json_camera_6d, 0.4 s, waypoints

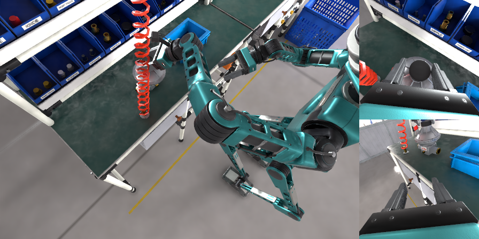R 188 -207 849, -90 37 23, -27 -88 38, 62. L -126 -224 761, -78 6 62, 25 -88 40, 63. Camera 944, 4 -40 -91
{"right": {"position": [0.188, -0.207, 0.849], "rotation": [-0.349, -0.280, -0.895, -0.269, -0.885, 0.381], "gripper": 0.062}, "left": {"position": [-0.126, -0.224, 0.761], "rotation": [-0.567, -0.470, -0.676, 0.253, -0.881, 0.399], "gripper": 0.063}}

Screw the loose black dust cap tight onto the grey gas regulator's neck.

{"right": {"position": [0.188, -0.207, 0.849], "rotation": [-0.349, -0.280, -0.895, -0.268, -0.885, 0.381], "gripper": 0.062}, "left": {"position": [-0.010, -0.210, 0.707], "rotation": [-0.555, -0.515, -0.654, 0.333, -0.857, 0.393], "gripper": 0.063}}
